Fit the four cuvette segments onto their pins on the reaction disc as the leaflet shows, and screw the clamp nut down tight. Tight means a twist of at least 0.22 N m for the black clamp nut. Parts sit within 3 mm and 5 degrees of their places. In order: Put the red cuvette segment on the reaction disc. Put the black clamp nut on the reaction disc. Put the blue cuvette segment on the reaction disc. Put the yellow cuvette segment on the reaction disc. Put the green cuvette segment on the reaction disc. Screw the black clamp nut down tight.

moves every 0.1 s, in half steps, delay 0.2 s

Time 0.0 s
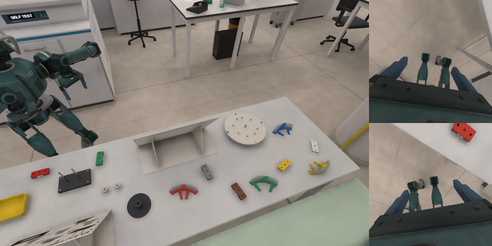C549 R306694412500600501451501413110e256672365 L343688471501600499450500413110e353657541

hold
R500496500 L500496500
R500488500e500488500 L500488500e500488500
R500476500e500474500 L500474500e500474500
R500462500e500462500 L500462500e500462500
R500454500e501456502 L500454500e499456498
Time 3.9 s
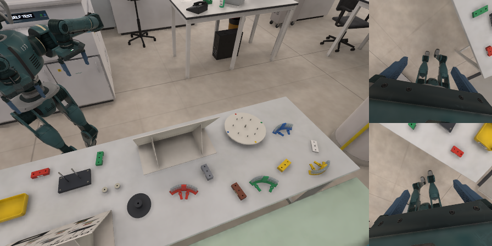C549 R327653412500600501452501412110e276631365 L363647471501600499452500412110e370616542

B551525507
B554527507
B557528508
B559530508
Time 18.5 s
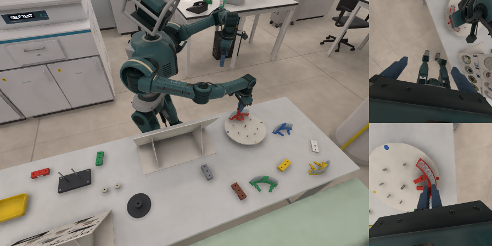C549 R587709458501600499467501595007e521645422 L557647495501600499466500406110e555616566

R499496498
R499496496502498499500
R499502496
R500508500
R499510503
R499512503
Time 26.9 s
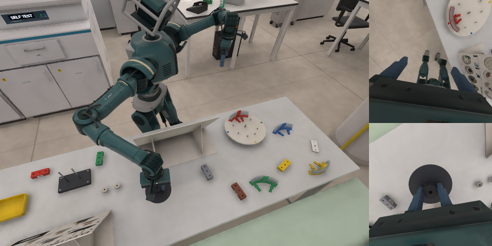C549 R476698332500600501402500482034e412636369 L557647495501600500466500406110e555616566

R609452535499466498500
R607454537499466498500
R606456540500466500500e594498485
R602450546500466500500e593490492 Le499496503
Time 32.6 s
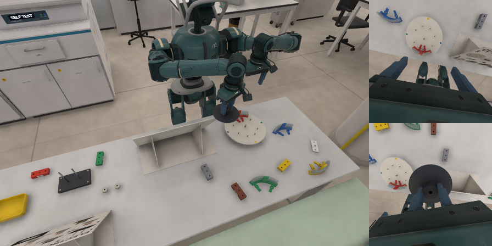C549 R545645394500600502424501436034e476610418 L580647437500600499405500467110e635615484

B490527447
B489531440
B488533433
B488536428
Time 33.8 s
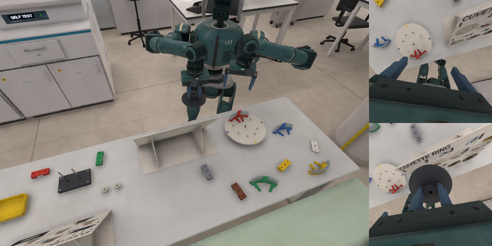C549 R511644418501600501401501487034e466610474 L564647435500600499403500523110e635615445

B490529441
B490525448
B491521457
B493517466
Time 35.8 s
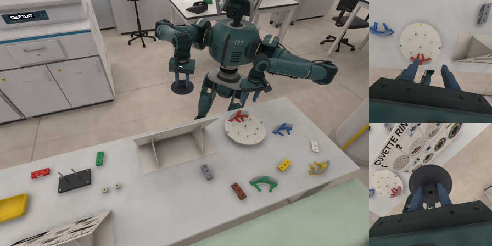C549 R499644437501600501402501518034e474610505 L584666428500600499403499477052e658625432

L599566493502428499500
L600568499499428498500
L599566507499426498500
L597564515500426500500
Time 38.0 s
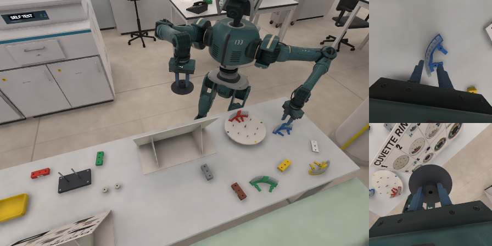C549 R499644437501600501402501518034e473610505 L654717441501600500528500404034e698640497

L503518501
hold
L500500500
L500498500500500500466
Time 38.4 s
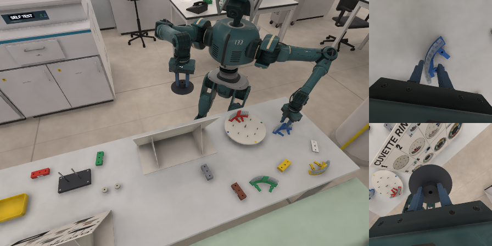C549 R499644437501600501402501518034e473610505 L655723441501600500529500404034e698640495

hold
hold
hold
hold
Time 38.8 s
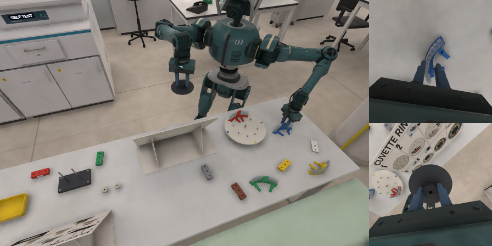C549 R499644437501600501402501518034e473610505 L655723441501600500529500404020e698640495

hold
L500496500
L500474500e500502512
L498448501e501504525
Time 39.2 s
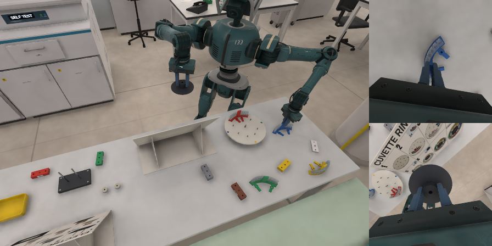C549 R499644437501600501402501518034e473610505 L655723441501600500529500404007e698640495

L499434503e500502526
L501434502e499500522
L500458500
hold
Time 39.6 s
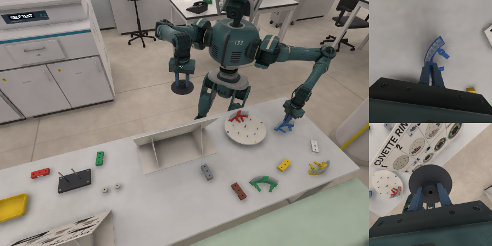C549 R499644437501600501402501518034e474610505 L655714442501600500529500404007e698640500

hold
hold
L469494496500492500500
L435488491500482500500
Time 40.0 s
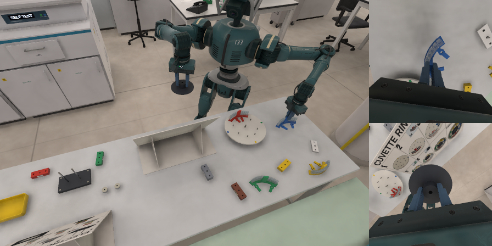C549 R499645437501600501402501518034e473610505 L655709442501600500529500404007e698640501

L408484484500458500500
L396482484500434500500e485508392
L394480485500420500500e475504384
L398480488500416500500e462498382
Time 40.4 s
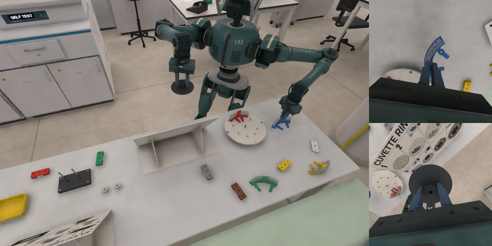C549 R499644437501600501402501518034e473610505 L643707440501600500544500410007e698640490

L398480488500416500500
L400484487500416500500
L399486485498416501500
L397488486499416503500
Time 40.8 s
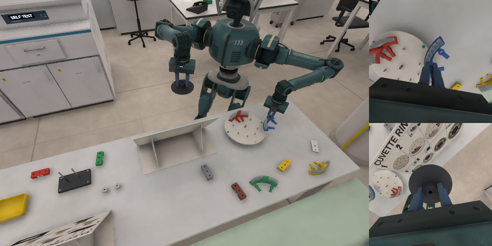C549 R499644437501600501402501518034e474610505 L621703437501600501586499449007e690640464

L392490489501418502500
L388492490500424500500
L380500485500448500500e385482416
L381510482498474501500e377486430
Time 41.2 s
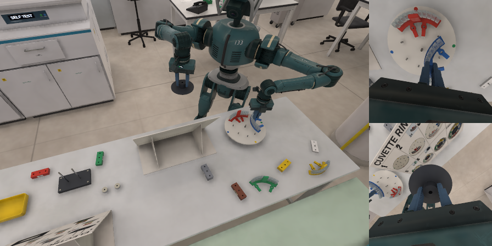C549 R499644437501600501402501518034e474610505 L599700434500600501600499507007e673637442

L407528482498490501500
L442540486
L476530491
hold
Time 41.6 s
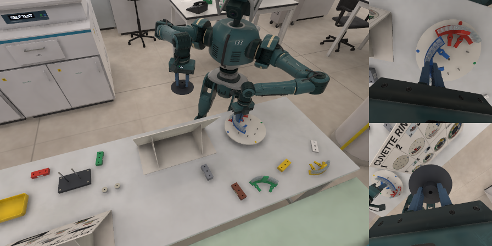C549 R499645437501600501402501518034e474610505 L575702431501600501595499532007e649635427

hold
hold
L500502500
L500506500
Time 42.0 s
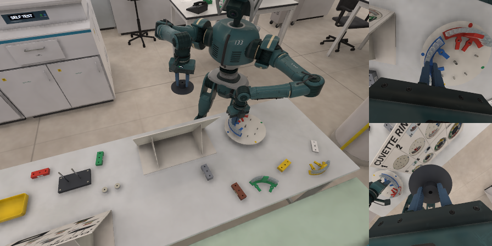C549 R499644437501600501402501518034e474610505 L572706430500600501595500532007e646636426

L500510500
L500512500
L498512501
L498512501
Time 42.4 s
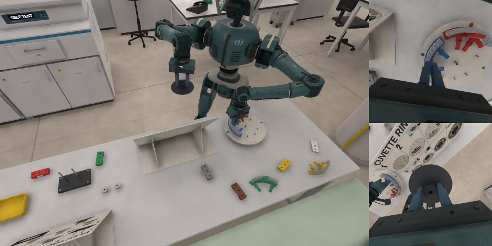C549 R499644437501600501402501518034e474610505 L572707430500600501595500532007e646637425

L499510498
L499510498
L500512500
L500514500
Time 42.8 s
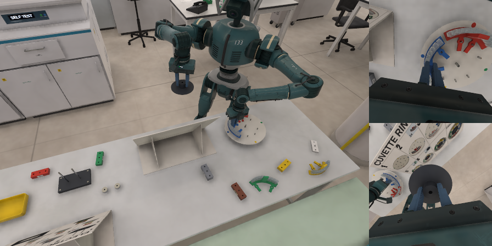C549 R499644437501600501402501518034e474610505 L572710430500600501595500532007e645638425

L500512500
L500510500
L500510500
L500508500
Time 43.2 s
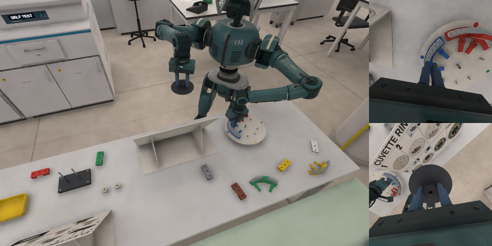C549 R499644437501600501402501518034e474610505 L572712430500600501595499532007e645639425

L500504500
hold
L500502500
hold
hold
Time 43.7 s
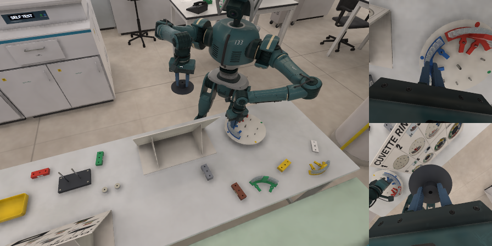C549 R499644437501600501402501518034e474610505 L572713430500600501595500532007e645639425

L500502500500500500527
hold
hold
L498500501
hold
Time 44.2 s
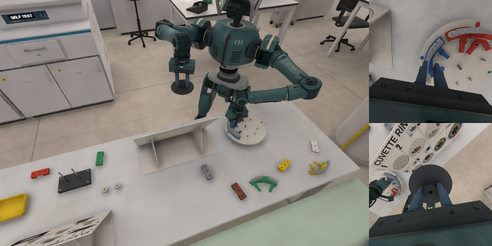C549 R499645437501600501402501518034e474610505 L572714430500600501595500532021e644640425

hold
L505488497
L515462491
L537444480500502500500
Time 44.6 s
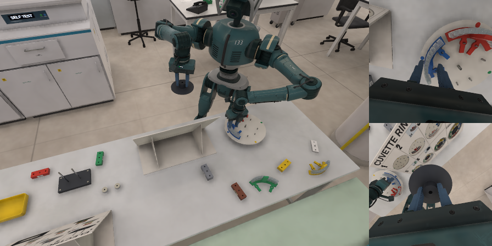C549 R499644437501600501402501518034e474610505 L572713430500600501595500532034e644640425

L572446465500508500500
L597462452500518500500
L606480444500530500500
L609492440502540499500
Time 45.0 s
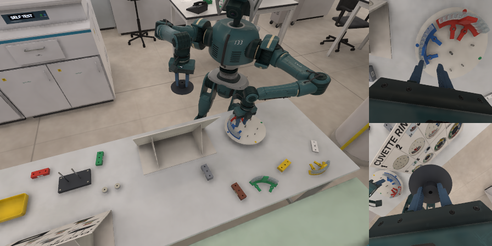C549 R499644437502600501402501518034e474610505 L583703424500600500596500528034e654636429

L609498440500548500500
L607502441500552500500
L604508440500552500500
L603514439499552498500
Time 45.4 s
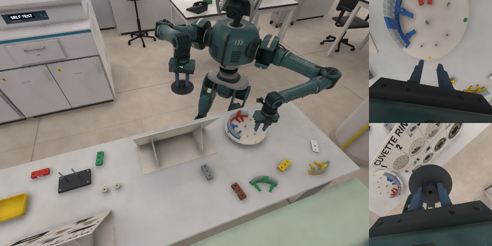C549 R499644437501600501402501518034e474610505 L606701412500600501600500498034e672637441

L605518442499552498500
L608520443500552500500
L610522439500552500500
L611522436500552500500
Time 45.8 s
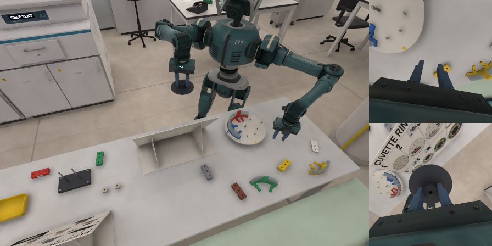C549 R499644437501600501402501518034e474610505 L628704399500600501592500462034e681638450

L609522437499554498500
L607522441497552499500
L607522445497550499500
L607522445500546500500
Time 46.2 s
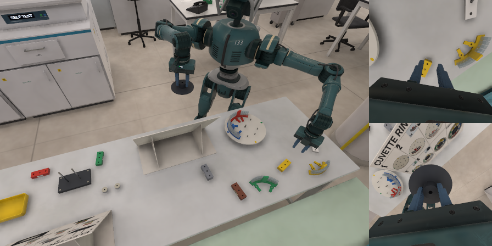C549 R499644437501600501402501518034e474610505 L652709386501600502572501430034e683639452

Re500502500 L605524442500536500500e467500462
L595524444499522498500
L574518452497512499500
L548516471
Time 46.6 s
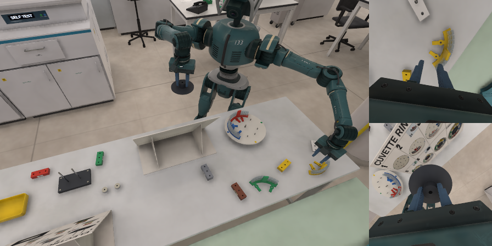C549 R499644437501600501402501518034e474610505 L675714375500600502549501413034e679640447

L519508486
L504502495499500498500
hold
hold
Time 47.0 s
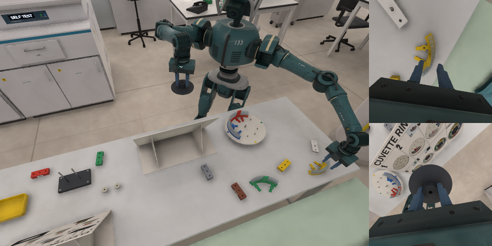C549 R499644437501600501402501518034e474610505 L684717369500600501546501411034e671642440

L495514503
L494528506499498498500
L496532505
L499528503
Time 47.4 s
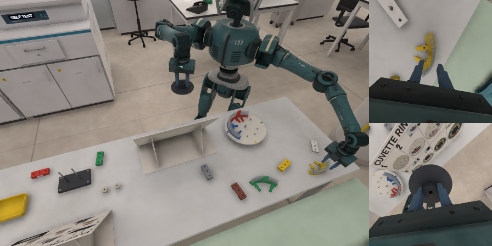C549 R499644437501600501402501518034e474610505 L683718370501600501546500411034e671642440

L498518501
hold
hold
L502498499500500500466
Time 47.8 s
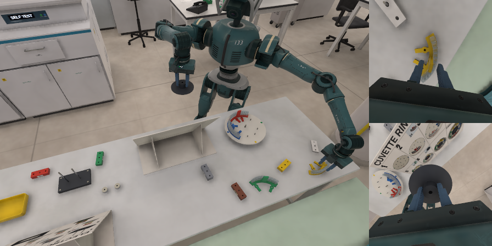C549 R499644437501600501402501518034e474610505 L683723370501600500547500412034e671644440

hold
L500500500
hold
hold
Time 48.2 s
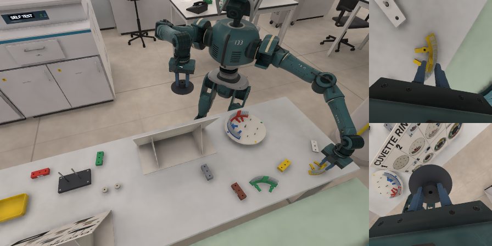C549 R499644437501600501402501518034e474610505 L683723370501600500547500412018e671644440

hold
L500494500
L502470499
L502444499
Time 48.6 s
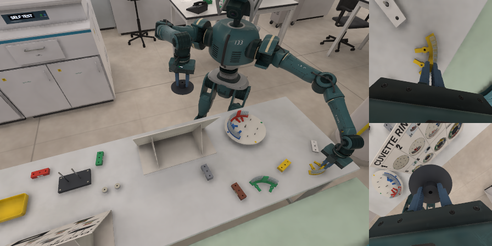C549 R499644437501600501402501518034e474610505 L683723370501600500547500411007e671644440

L502432499
L500434500
L501460502
L500486500
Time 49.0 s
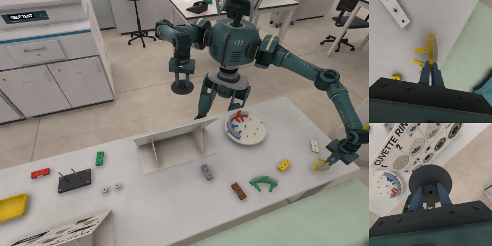C549 R499644437501600501402501518034e474610505 L683712370501600500547499412007e673641442

hold
hold
L471498518
L438494533500502500500
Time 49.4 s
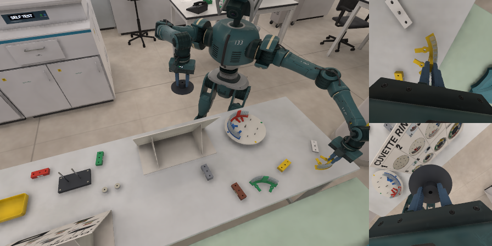C549 R499644437501600501402501518034e474610505 L683708370501600500547500412007e674639443

L412486548500504500500
L397482554501506502500
L387482561501508502500
L386486563501508502500
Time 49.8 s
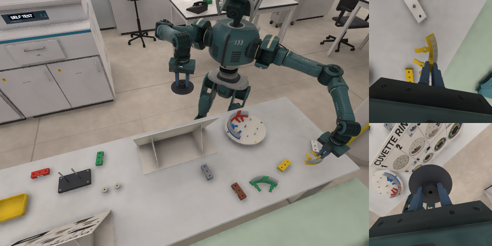C549 R499644437501600501402501518034e474610505 L669707378502600500545499411007e680639449

L387490565501508502500
L390492566501508502500
L388492562501508502500
L386492559503508501500
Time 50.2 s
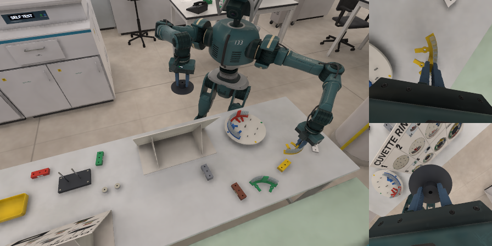C549 R499644437501600501402501518034e474610505 L648704389501600500540499408007e684639454

L384494560503508501500
Re500500500 L387496561501508502500e467488462
L387504565
L394510564
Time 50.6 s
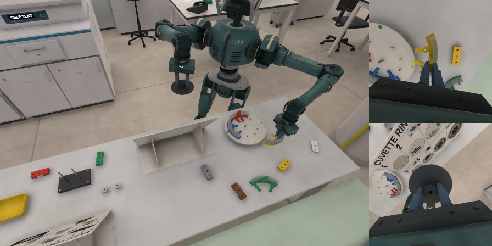C549 R499645437501600501402501518034e474610505 L622702403501600500534500406007e681638450

L419528552
L450534533
L477524516
hold
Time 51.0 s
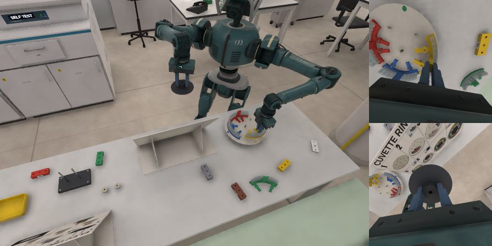C549 R499644437501600501402501518034e474610505 L602706415501600500533500406007e672636441

L500500500
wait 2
L503502498
L506504494
L507506493
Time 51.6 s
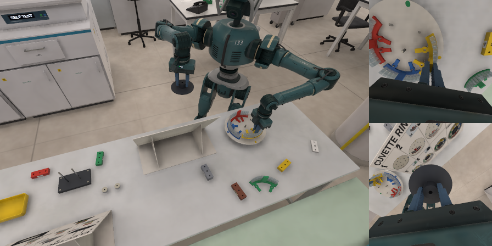C549 R499644437501600501402501518034e474610505 L600708416500600500533500406007e670637439

L504508495
L501510497
L499510498
L500510500
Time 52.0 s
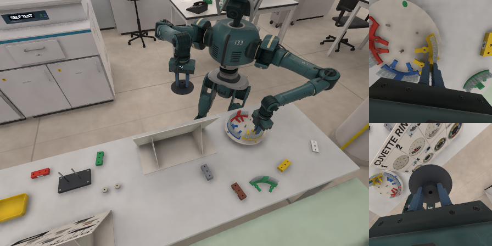C549 R499644437501600501402501518034e474610505 L602709415501600500533500406007e670637439

L499512498
L499514498
L498512497
L498512497
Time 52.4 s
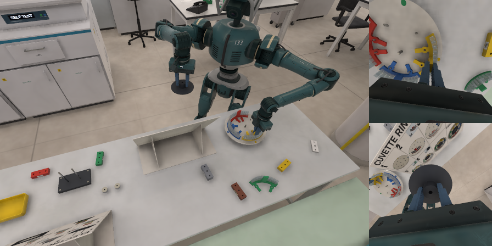C549 R499644437501600501402501518034e474610505 L601711415501600501533500405007e670638439

hold
L500502496
L500500496
hold
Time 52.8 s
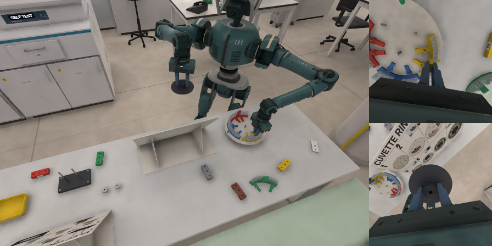C549 R499644438501600501402501518034e474610505 L601713415501600501532500405007e669638438

hold
L500500500500500500500
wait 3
L500500500500500500527
L499500498
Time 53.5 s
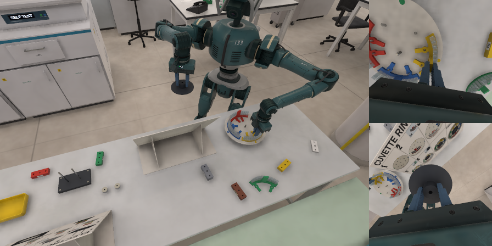C549 R499644437501600501402501518034e474610505 L601713415501600501532501405007e669638438

L500500496498498501500
hold
hold
hold
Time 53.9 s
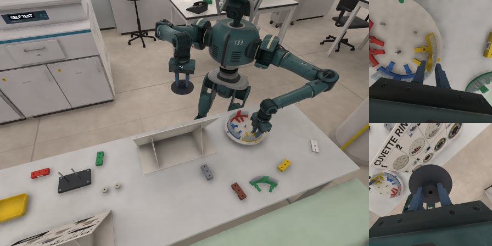C549 R499644437501600501402501518034e474610505 L601713414501600500533500406029e669638438

L499498498
L500478488
L498456471
L501458433499506498500
L501474398499514498500
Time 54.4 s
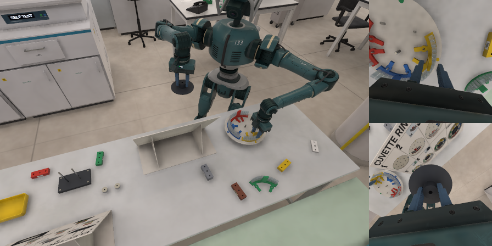C549 R499644437501600501402501518034e474610505 L601711413501600500533500406034e669638438

L501496380500522500500
L501510377500530500500
L501520377498532501500
L500522378497532499500e424506460
